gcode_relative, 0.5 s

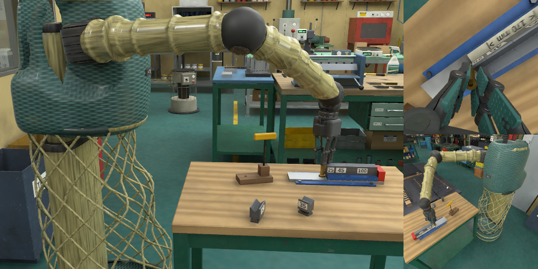R 838 -43 81, -1 1 -100, 69 -73 -1, 13. Base. Camera 632 -1389 563, -16 94 -29, 99 17 -1

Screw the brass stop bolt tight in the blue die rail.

G91 G1 X0.0 Y0.0 Z0.0 A0.0 B0.0 C-0.1 S28.0
